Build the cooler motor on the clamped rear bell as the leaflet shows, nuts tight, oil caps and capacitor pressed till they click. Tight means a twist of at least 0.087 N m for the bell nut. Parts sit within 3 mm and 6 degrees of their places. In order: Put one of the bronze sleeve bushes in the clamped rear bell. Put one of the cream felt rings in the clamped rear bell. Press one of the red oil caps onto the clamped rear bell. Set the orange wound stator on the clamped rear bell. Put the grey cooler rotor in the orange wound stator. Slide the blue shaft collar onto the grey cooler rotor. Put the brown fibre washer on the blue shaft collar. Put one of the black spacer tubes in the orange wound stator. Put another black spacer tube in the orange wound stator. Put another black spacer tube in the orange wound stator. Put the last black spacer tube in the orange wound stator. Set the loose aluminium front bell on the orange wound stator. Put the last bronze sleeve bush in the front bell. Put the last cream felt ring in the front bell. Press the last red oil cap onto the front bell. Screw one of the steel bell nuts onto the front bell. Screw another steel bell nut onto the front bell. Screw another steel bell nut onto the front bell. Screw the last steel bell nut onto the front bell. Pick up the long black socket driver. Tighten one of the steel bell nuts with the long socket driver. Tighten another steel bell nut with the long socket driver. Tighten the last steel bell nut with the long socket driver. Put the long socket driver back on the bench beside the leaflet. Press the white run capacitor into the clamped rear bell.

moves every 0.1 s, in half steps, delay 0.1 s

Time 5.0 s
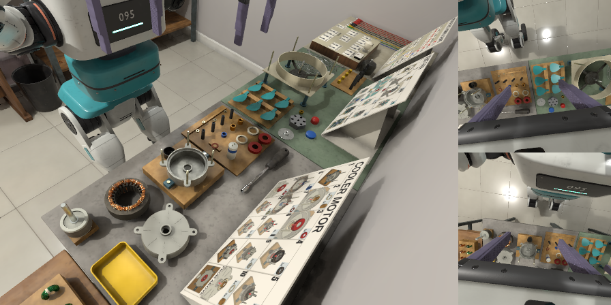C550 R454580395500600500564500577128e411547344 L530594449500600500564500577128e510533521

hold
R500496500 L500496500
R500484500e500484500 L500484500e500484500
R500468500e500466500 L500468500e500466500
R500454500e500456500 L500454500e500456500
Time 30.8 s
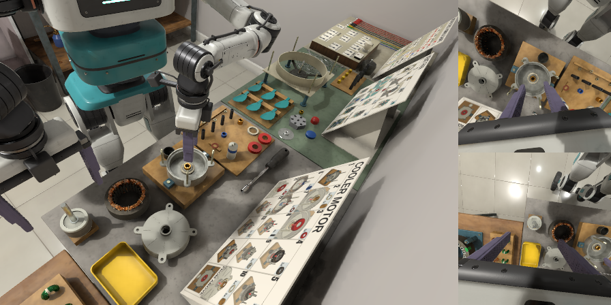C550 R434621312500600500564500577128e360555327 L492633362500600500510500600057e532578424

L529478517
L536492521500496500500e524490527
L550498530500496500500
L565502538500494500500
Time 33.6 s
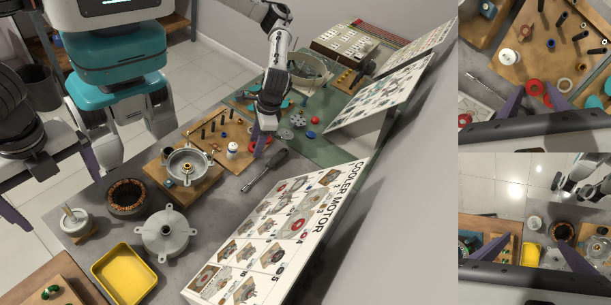C550 R434621312500600500564500577128e360555327 L543661392501600500492500600060e550586467

L500500500500500500460
L500500500500500500460
L500500500500500500460
L500498500500500500460
L500498500500500500490
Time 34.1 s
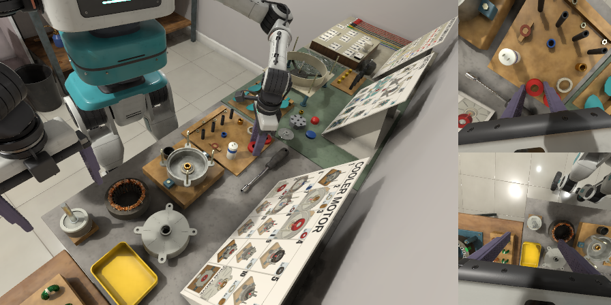C550 R434621312500600500564500577128e360555327 L543661392501600500492500600047e550586467

L500500500500500500490
L500500500500500500490
L500496500
L499488499
L493470495
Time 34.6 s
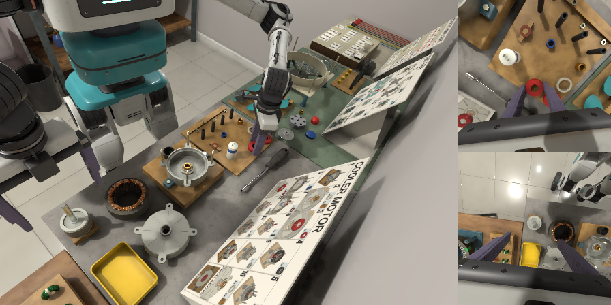C550 R434622312500600500564500577128e360555327 L543660392501600500492500600047e550586467

L483448491e505476487
L465432480
L448426469
L434432460
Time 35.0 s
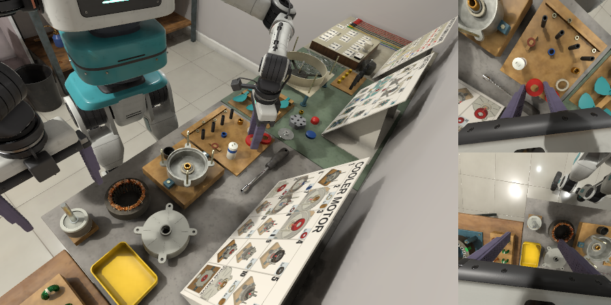C550 R434621312500600500564500577128e360555327 L537648389501600499492501600047e551582464

L425442454
L420452451
L417456451e476482427
L417460451
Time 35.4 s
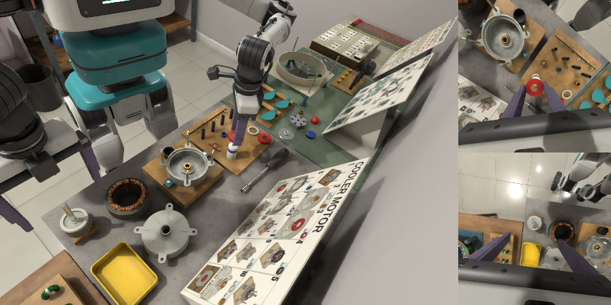C550 R434622312500600500564500577128e360555327 L521635379501600500492500600047e548579450

L417464451
L421478453
L428496457
L432526459
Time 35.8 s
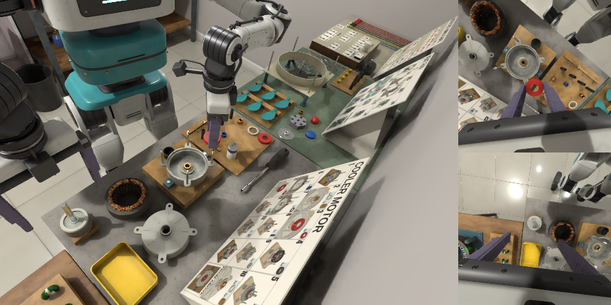C550 R434622312500600500564500577128e360555327 L505629370501600500492500600047e540575434

L435554462499500501500
L449570471e467528470
L467570482
L485554489
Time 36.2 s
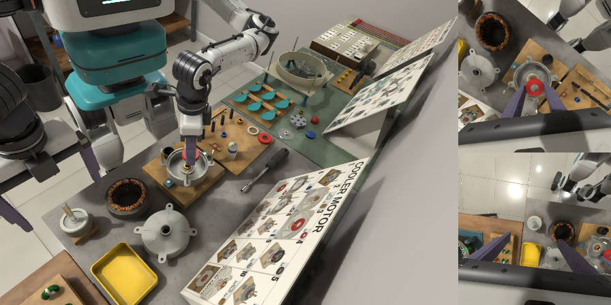C550 R434622312500600500564500577128e360555327 L491641361501600501492499600047e531580424

L494538497
L500520500
hold
L503500500
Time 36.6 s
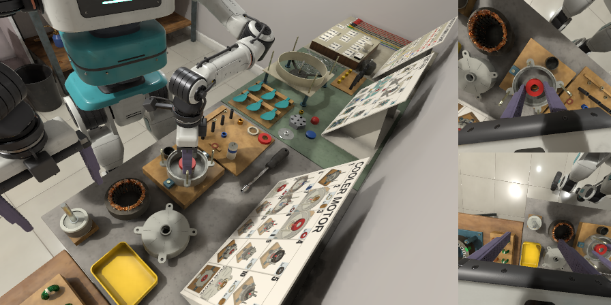C550 R434621312500600500564500577128e360555327 L489648360500600500492500600047e529584424

hold
L500500500
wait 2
L499502499
L499506499
L500510500
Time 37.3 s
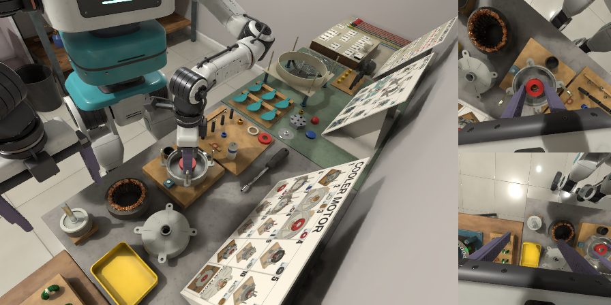C550 R434621312500600500564500577128e360555327 L489648360500600500492500600047e529584424

L500512500
L500512500
L500510500
L500510500
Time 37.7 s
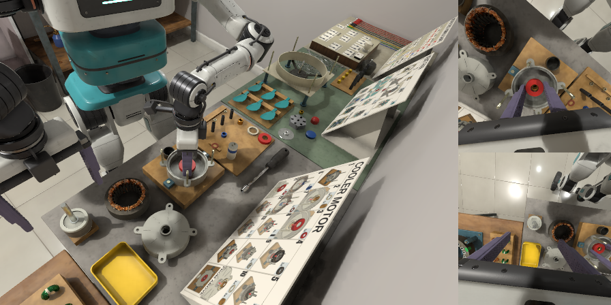C550 R434621312500600500564500577128e360555327 L489651360500600500492500600047e529585424

L500512500
L499512501
L499516501
L500518500
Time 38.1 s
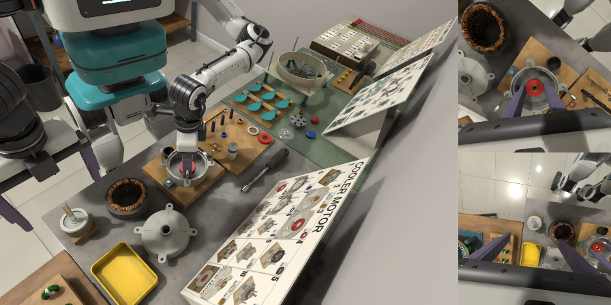C550 R434621312500600500564500577128e360555327 L489652360501600500492500600047e529586424

L500516500
L500512500
hold
hold
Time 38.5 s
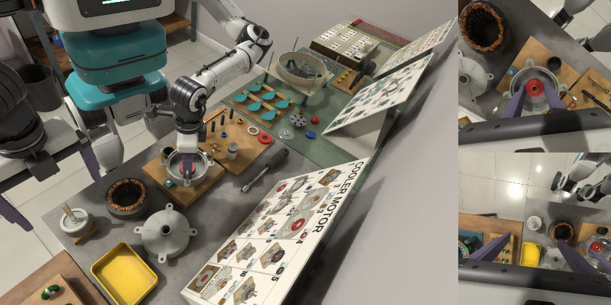C550 R434621312500600500564500577128e360555327 L489653360500600500492500600047e529587424

L500506500
L500500500501500501514
L500500500501500501509
hold
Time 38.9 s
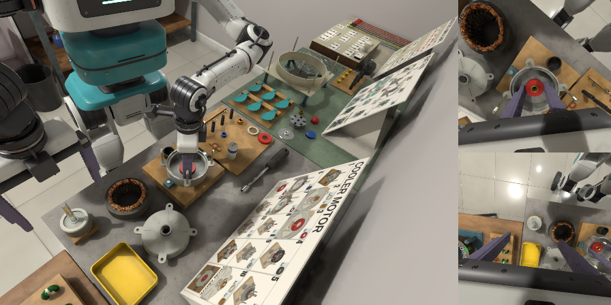C550 R434622312500600500564500577128e360555327 L489653360500600500492500600047e529587424

hold
hold
hold
L500496500
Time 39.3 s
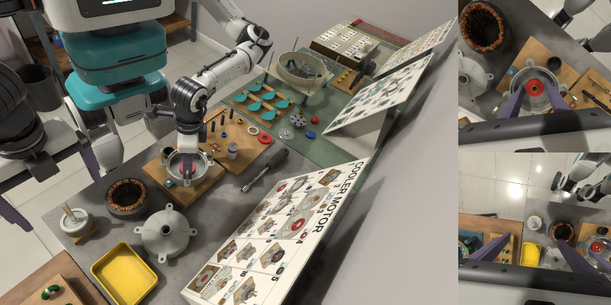C550 R434621312500600500564500577128e360555327 L489653360500600500492500600056e529587424

L500488500
L499478499
L500464500
L500450503500502500484
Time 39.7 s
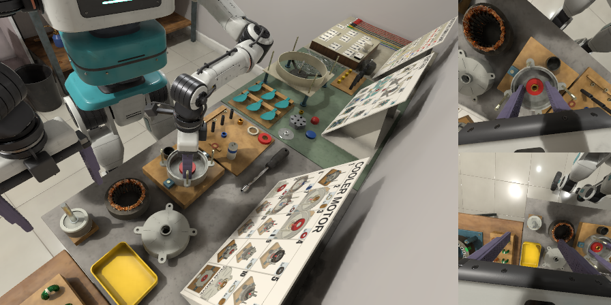C550 R434621312500600500564500577128e360555327 L489651360500600500492500600056e529586424

L505432509500512500500e513460499
L511420515500522500500
L513428518500522500500
L515446522501518499500
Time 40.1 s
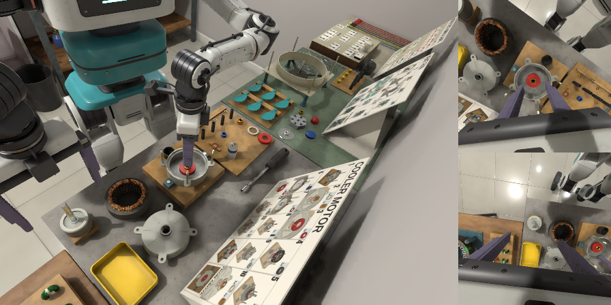C550 R434621312500600500564500577128e360555327 L490636362500600500501500600056e532578424

L516468523501516499500
R501502501 L519486529500514500500
R512506513 L529498544501516501500
R526512531 L541502560501520501500
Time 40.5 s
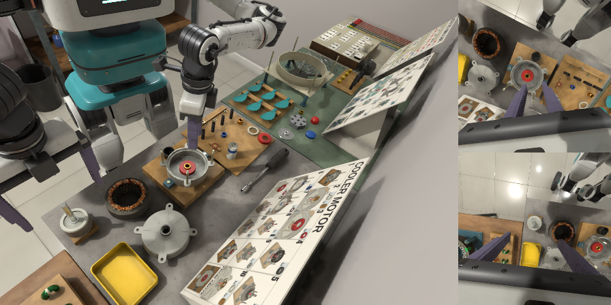C550 R434622312500600500564500577128e360555327 L493629366500600500512500599040e536575428

R543522550 L549504574500526500500
R555532563 L555508583501530499500
R558552566 L557512586503530500500
R551568559 L557514586503530500500e538498601
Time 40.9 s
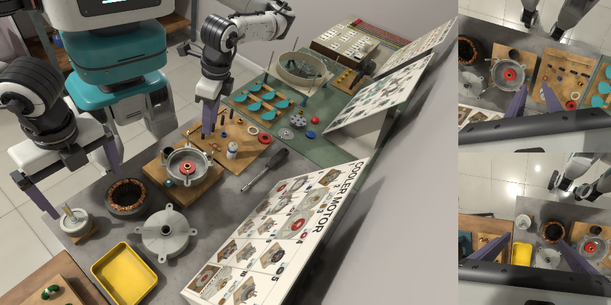C550 R441625320500600500564500577128e368556325 L503629381500600499529501596040e546576444

R538576547e546524493 L556514584501530499500e531492602
R527574532e534524496 L555512583501530499500
R516556520 L549510574503528500500
R511538512 L544510563501524501500
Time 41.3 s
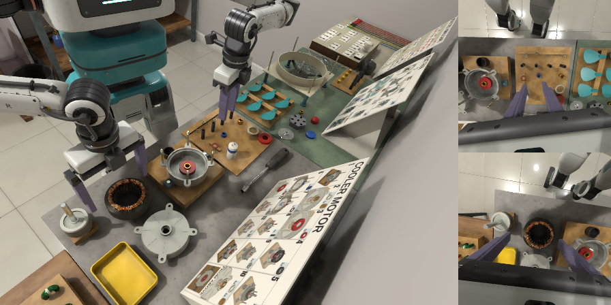C550 R452642333499600500564500577128e378562324 L517632402501600499553500585040e552575467

R505518506 L532508547501516501500
L520506531501510499500
L509502513
R500500497 L503500503
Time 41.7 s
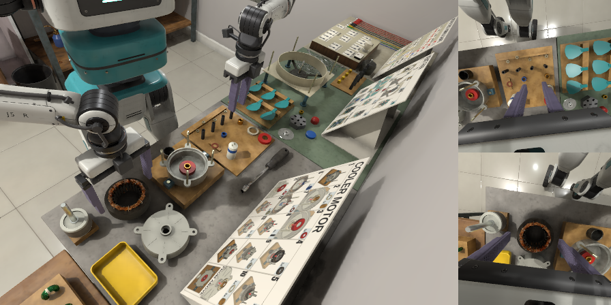C550 R453647335500600500564500577128e380564324 L523634412500600500563501577040e553574482

hold
R500500500
hold
R500502503
R501508504
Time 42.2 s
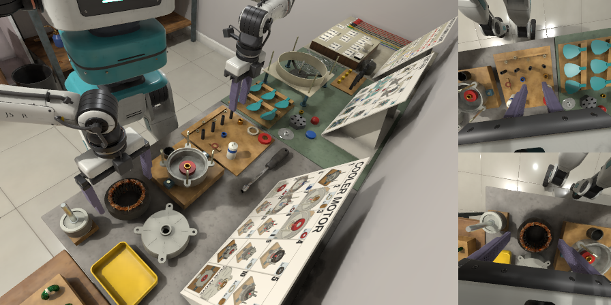C550 R453647335500600500564500577128e380564324 L524634413500600500564500577040e553574482

R501526504
R501540501
R500542500
R499534499
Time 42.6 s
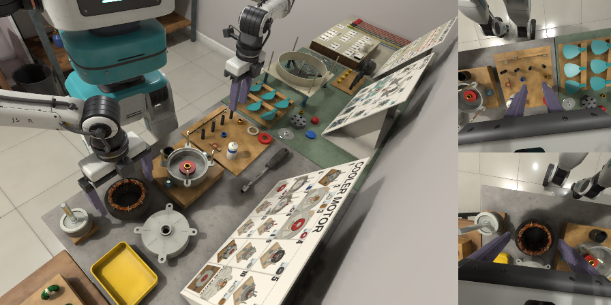C550 R453652335500600500564500577128e381567324 L524634413500600500564500577040e553574482

R500520500
R500508500
hold
hold
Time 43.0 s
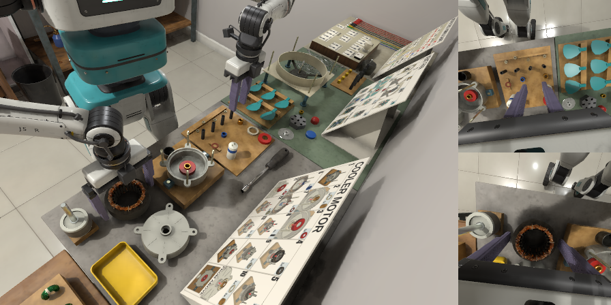C550 R453657335500600500564500577128e382569324 L524634413500600500564500577040e553574482

R500500500500500500460
R500500500500500500460
R500500500500500500460
hold
R500498500500500500460
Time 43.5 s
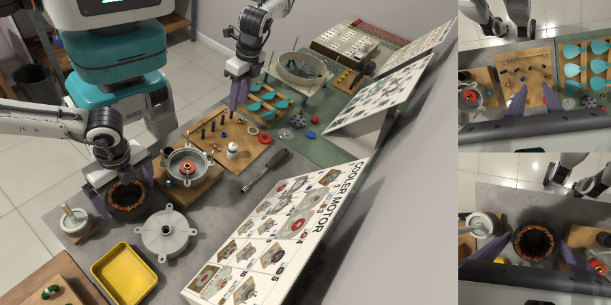C550 R453657335500600500564500577116e382569324 L524634413500600500564500577040e553574482

R500498500500500500460
R500498500500500500490
R500496500500500500490
R501488501500500500490
R504470504
R511446506
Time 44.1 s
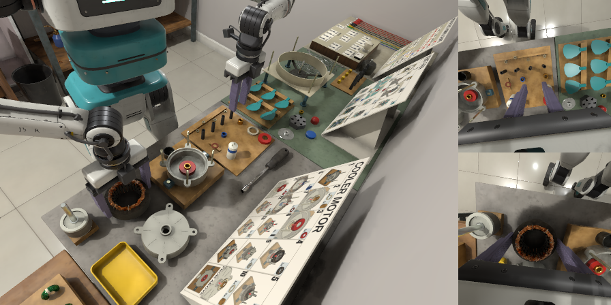C550 R453657335499600500564500577110e382569324 L524634413500600500564500577040e553574482

R524422511e514460498 L500500503
R532404520500502500500
R537400526
R540408529
